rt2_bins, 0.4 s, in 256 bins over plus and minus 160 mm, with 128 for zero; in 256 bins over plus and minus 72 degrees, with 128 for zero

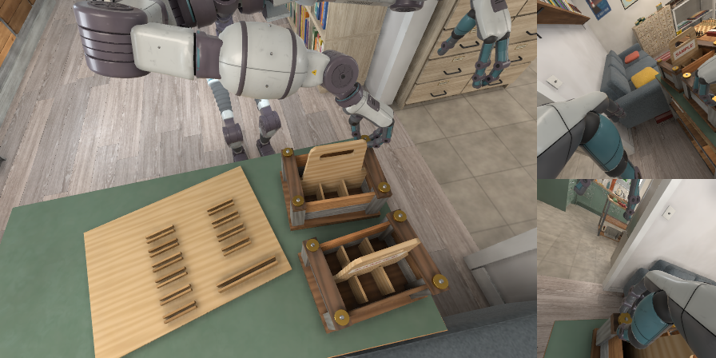R 716 230 913, 0 1 -100, 63 78 1, 17, tips 23 38 153, 34 76 154, 8 75 155. L 679 499 1046, 0 0 -100, -100 -1 0, 119, tips 21 14 152, 30 -130 154, 6 -130 154. Camera 1088 -155 1523, -49 11 -86, 34 94 -7

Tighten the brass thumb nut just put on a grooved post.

0 129 129 129 128 128 83 217 125 108 135 130 139 132 128 139 133 128 128 128 128 128 128 0 128 128 128 128 128 128 128 128 128
